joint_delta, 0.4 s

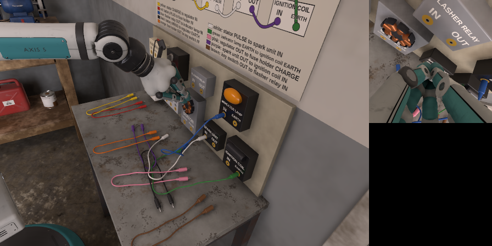R joints 31 5 86 14 44 80, 643 -300 216, 69 -22 -69, -41 -91 -12, 4, tips 0 -10 150, 8 -2 151, 5 8 152, -6 7 152, -8 -2 151. Torso joints 347. Base. Camera 216 -711 553, 59 55 -59, 71 -70 5

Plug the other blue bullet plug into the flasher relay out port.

R568493553707559262518t500490497i511496496m508509496r496509495l489495496 B500500500
